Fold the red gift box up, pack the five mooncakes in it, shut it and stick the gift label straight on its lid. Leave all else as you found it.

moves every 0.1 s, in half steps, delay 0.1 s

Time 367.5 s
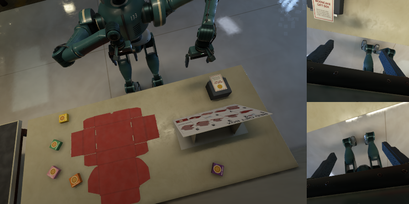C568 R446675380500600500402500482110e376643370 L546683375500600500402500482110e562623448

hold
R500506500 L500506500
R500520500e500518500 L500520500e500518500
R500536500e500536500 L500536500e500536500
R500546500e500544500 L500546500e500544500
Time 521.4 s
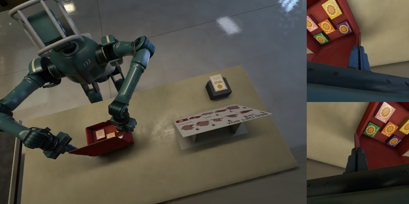C568 R380693262517597486562501578002e303651300 L448692284495597478596499473002e478634366

R522500520498572499500 L473500504499430502500e473478492
R518500517500560497500 L478500503499442502500e479488488
R513502516497546498500 L481502505497454500500e488494493
R508504516491530495500 L484506510490468500500e493490505
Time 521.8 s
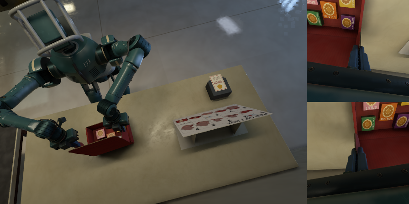C568 R385694267509597477593500536002e308645301 L442693285506597476597500524002e473630364

R501506518485520493500 L486508517484480498500e501484518
R496510525479512491500 L487512523479488494500e511492524
R494516526473508492500 L490516525475492493500e522500527
R493516528471504492500 L493520528471496492500e526506528
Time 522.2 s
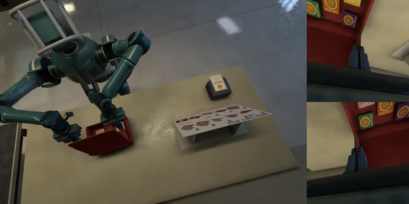C568 R384695271511592464596499526002e305644303 L439695289512592464594501534002e474628368

R490518528467502489500 L495522529469498491500e524506524
R489528530463502489500 L493528528463500489500e520510516
R489536530459502488500 L493536528460498486500e520520501
R491546531454500487500 L494542531457498486500e518536481
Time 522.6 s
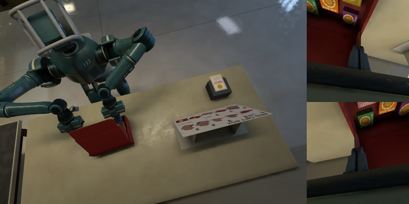C568 R383701277518578440597498526002e300642305 L438700295520578440594502534002e479630374

R494542526459500488500 L494536526460498489500e516544470
R498524519479502491500 L496520515477498494500
hold
R499504502 L500496497500500500500
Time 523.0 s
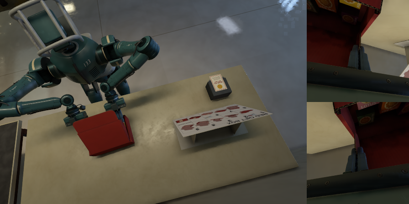C568 R382707282523559423596496526002e303645303 L436707300525560424594503533002e483637369

hold
hold
R499504502502498501515
R499504502502498501514
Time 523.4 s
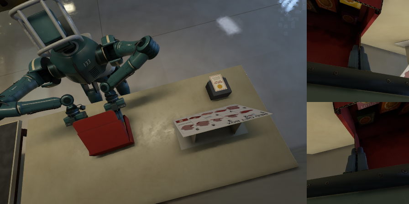C568 R381707282523560423596496526002e303645303 L436706300524560424594503533002e483637369

hold
hold
R499496502500500500506
R496488512
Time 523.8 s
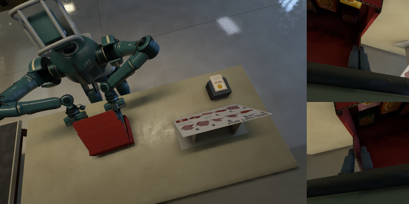C568 R381707282523560424596497527016e303645303 L436706300524561425594504533002e483637369

R491480524500498503500
R487472533506498505500
R478472531518498499508e459474526
R459486516541500481500e393506538
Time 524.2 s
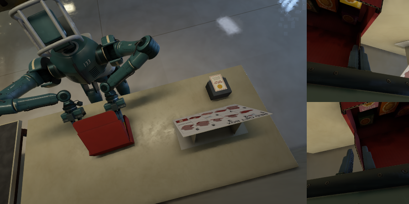C568 R379702288523563426596497528026e301642304 L436706300524561425594504533002e483637369

R445498505559498465504e343552549
R453494501570498454500
R474482500574498449500
R493476499574498446500 L500500500
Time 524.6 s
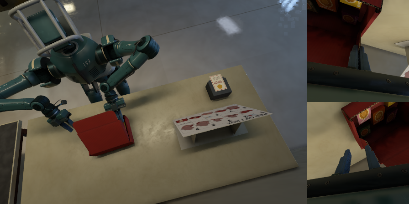C568 R369700289544580461590460519034e273650314 L436706300524561424594504533002e483637369

R502472497573500443500
R504470495572500445500
R504468495572498445500
R504464495575498444500
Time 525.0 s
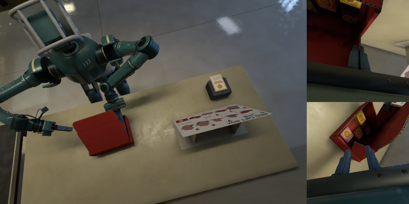C568 R369694288576565503564425486034e261664320 L436706300524561424594504533002e483637369

R502462494574498446500 L500500500
R504462495572500445500
R511462496568500447500
R534472502548500462500e517526478
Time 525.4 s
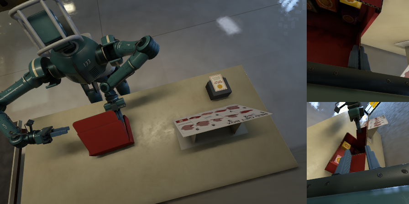C568 R370686286594519527532425442034e260675320 L436706300524561424594504533002e483637369

R558486510526498480500e528508468
R562494521511498493500e530504472
R549498521504500498466e522502479
R527500514e510500490
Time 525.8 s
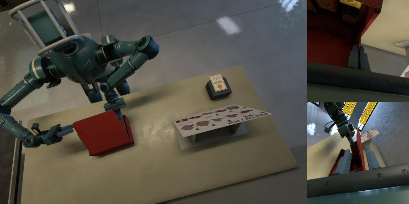C568 R381683289595500530522433429034e265678314 L436706300524561425594503533002e483637369

R509500505e505504497
Re501502498
hold
hold
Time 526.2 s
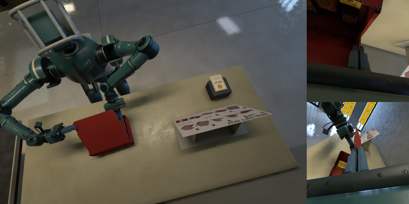C568 R384682290596500529522433429003e267679313 L436706300524561424594503533002e483637369

hold
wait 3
L500498500500498500514
R500502500503498502500 L500496503500500500520
L496490515
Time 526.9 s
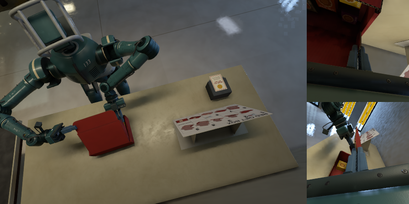C568 R384682290596500529522433429002e267679313 L436706300525560424594503534009e482637369

L490482525501502498500
L489476533506502499500
L500474536513500503500
L542480534522500507500e539500580
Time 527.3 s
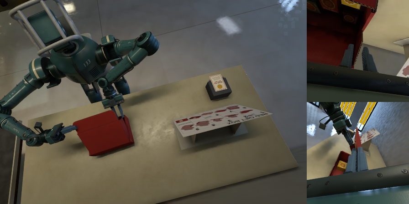C568 R384682290596500530522434428002e267678313 L435702306524563426595502532022e483635373

R499506504494500498500 L580484525531504509484e566534604
R495526522460500489500 L581482498538518507500e556548583
R490546538425500479500 L565474467539534506500
R489548533416500474500 L535470436537548501500
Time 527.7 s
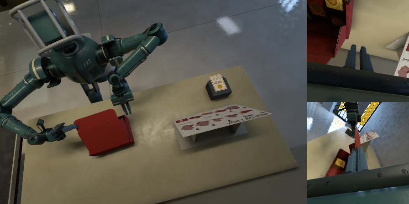C568 R383686293595500530517419443002e266680314 L450697308514580442597501524006e494640391

R493538518420500475500 L510472413531558499500
R497532508425500479500 L477488407524554499500
R500528503429500480500 L450508415520542498500
R502530501428500478500 L427530431511524499500
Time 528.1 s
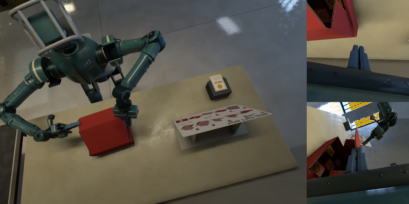C568 R382694297595500530500400498002e263687317 L449693289494591460599500485002e491641380

R501532498428500478500e503522502 L415546450503508500500e449496423
R502532494425500479500e506520499 L411550465e447494435
R503530490425500479500 L410548475e448498443
R503530487426500477500 L427538498e463496466
